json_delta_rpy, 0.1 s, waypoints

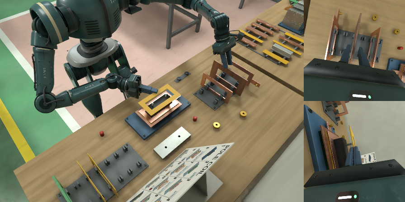R 454 13 107, 87 49 0, 0 -1 100, 1. L 574 379 139, 50 0 -87, -1 -100 -1, 25. Base. Camera 941 -453 868, -46 43 -78, 67 75 1

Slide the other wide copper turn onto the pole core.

{"right": {"position": {"x": -0.4, "y": 0.0, "z": -17.8}, "rotation": {"roll": 0.0, "pitch": 0.2, "yaw": 0.3}, "grip": 0.00}, "left": {"position": {"x": -1.0, "y": -0.2, "z": 0.4}}, "base": {"forward": -0.2, "left": -0.1, "turn_left": 0.0}}
